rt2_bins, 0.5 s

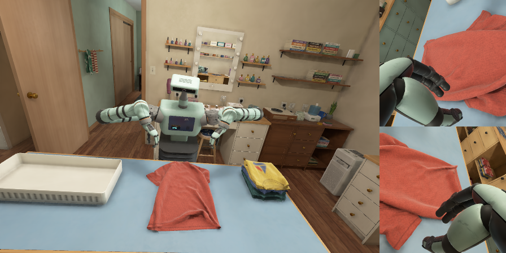R 444 -177 1020, -7 -7 -99, 68 73 -10, 32, tips 13 17 105, 18 61 105, 3 62 105. L 425 184 1020, -8 8 -99, -69 72 11, 30, tips 13 -19 104, 18 -61 105, 4 -61 105. Base. Camera 1281 -91 1514, -91 12 -41, 8 99 11

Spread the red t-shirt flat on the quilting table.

0 135 122 72 136 121 184 156 128 130 128 128 128 128 128 128 128 134 127 71 118 122 68 156 128 128 128 128 128 128 128 128 128 128 128 128
